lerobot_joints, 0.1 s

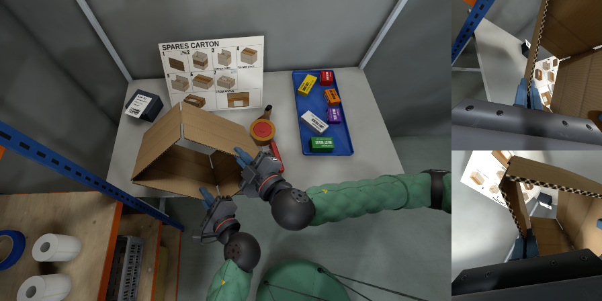R joints 20 23 -59 127 -34 -78 17, 633 21 303, 96 5 -29, -23 72 -66, 3. L joints 2 35 -43 127 -37 -63 -70, 620 156 203, 95 5 -31, 25 -72 65, 3. Torso joints 914. Base. Camera 414 157 845, 40 -19 -90, -52 -85 -6
{"right_j1.pos": 19.7, "right_j2.pos": 23.4, "right_j3.pos": -58.8, "right_j4.pos": 127.3, "right_j5.pos": -34.0, "right_j6.pos": -78.3, "right_j7.pos": 16.9, "right_grip.pos": 3, "left_j1.pos": 1.7, "left_j2.pos": 35.5, "left_j3.pos": -43.2, "left_j4.pos": 126.8, "left_j5.pos": -36.6, "left_j6.pos": -63.2, "left_j7.pos": -69.6, "left_grip.pos": 3, "t1.pos": 914.4, "forward.pos": 0.0, "left.pos": 0.0, "turn_left.pos": 0.0}

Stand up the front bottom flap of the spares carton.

{"right_j1.pos": 19.6, "right_j2.pos": 23.6, "right_j3.pos": -58.8, "right_j4.pos": 127.2, "right_j5.pos": -34.1, "right_j6.pos": -77.1, "right_j7.pos": 17.7, "right_grip.pos": 1, "left_j1.pos": 1.8, "left_j2.pos": 36.0, "left_j3.pos": -43.4, "left_j4.pos": 127.0, "left_j5.pos": -36.4, "left_j6.pos": -61.9, "left_j7.pos": -69.4, "left_grip.pos": 0, "t1.pos": 914.4, "forward.pos": 0.0, "left.pos": 0.0, "turn_left.pos": 0.0}
